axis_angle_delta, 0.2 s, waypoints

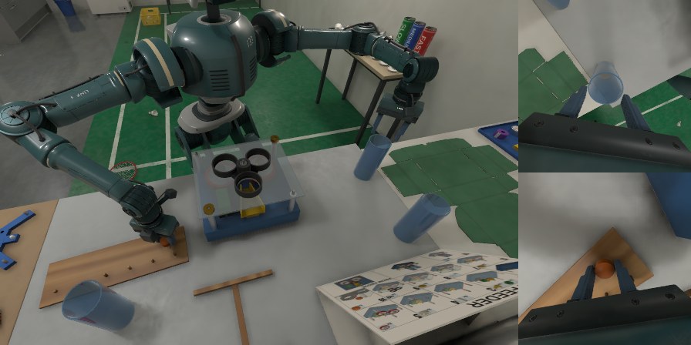R 317 -426 25, 0 0 -100, 77 63 0, 36. L 538 292 207, 0 0 -100, -94 -34 0, 62. Base. Camera 730 -407 693, -50 42 -76, 64 77 1

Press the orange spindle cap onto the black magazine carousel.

right position: 0.0 0.0 0.4; rotation: 0.11 0.08 -0.99 0.6; gripper: 0.0
left position: 0.0 0.0 0.0; rotation: 0.29 -0.25 0.93 0.3
base: 0.0 0.0 0.0
